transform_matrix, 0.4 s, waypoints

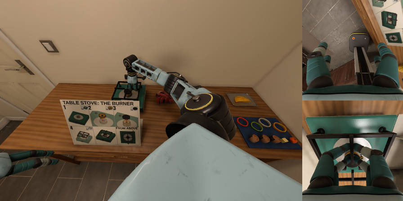R 549 -423 139, 3 3 -100, -56 83 1, 1, tips 19 -10 130, 19 7 130, -19 7 131, -19 -10 131. L 386 142 318, 0 0 -100, 0 -100 0, 112, tips 19 66 131, 19 -66 131, -19 -66 131, -19 66 131. Base. Head -52 50. Camera 103 -63 671, 39 -51 -77, -79 -62 0
right matrix: -0.826 -0.562 0.035 0.549 -0.561 0.827 0.034 -0.423 -0.048 0.009 -0.999 0.139; gripper: 0.001; thumb: 0.019 -0.010 0.130; index: 0.019 0.007 0.130; middle: -0.019 0.007 0.131; ring: -0.019 -0.010 0.131
left matrix: 1.000 0.000 -0.003 0.386 0.000 -1.000 0.001 0.142 -0.003 -0.001 -1.000 0.318; gripper: 0.112; thumb: 0.019 0.066 0.131; index: 0.019 -0.066 0.131; middle: -0.019 -0.066 0.131; ring: -0.019 0.066 0.131
base: 0.000 0.000 0.000
head: -0.908 0.871

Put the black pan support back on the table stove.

right matrix: -0.820 -0.570 0.050 0.550 -0.569 0.822 0.036 -0.422 -0.061 0.001 -0.998 0.137; gripper: 0.000; thumb: 0.019 0.017 0.114; index: 0.019 -0.035 0.091; middle: -0.019 -0.035 0.092; ring: -0.019 0.033 0.094
left matrix: 1.000 0.000 -0.001 0.386 0.000 -1.000 0.000 0.143 -0.001 0.000 -1.000 0.318
